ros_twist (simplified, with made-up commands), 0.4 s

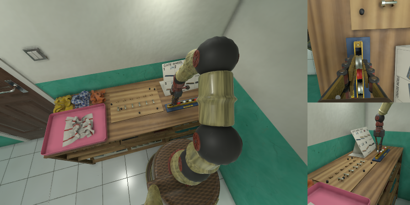R 501 -116 105, 0 0 -100, 100 0 0, 16. Base. Camera 44 173 931, 50 -13 -85, -25 -97 0

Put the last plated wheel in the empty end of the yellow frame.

twist: {linear: {x: -0.001, y: -0.003, z: -0.013}, angular: {x: 0.00, y: 0.00, z: 0.00}}
gripper: {position: 0.008}
cmd_vel: {linear: {x: 0.000, y: 0.000}, angular: {z: 0.000}}
